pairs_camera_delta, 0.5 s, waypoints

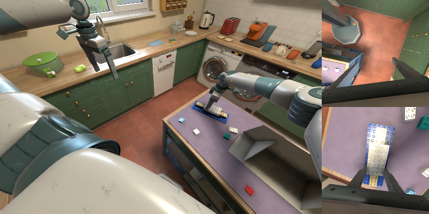R 346 -7 791, -7 59 80, -55 65 -53, 62. L -289 -181 564, 0 63 77, -86 -39 32, 128. Base. Camera 1528, 0 -63 -78

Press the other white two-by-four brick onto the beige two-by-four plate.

R: position x=+1 y=+1 z=+1 rotation rx=+0.0 ry=+0.1 rz=-0.1 grip=-10 | L: position x=+0 y=+0 z=+0 rotation rx=+0.1 ry=+0.0 rz=+0.0 | base forward=+0 left=+0 turn_left=+0.0
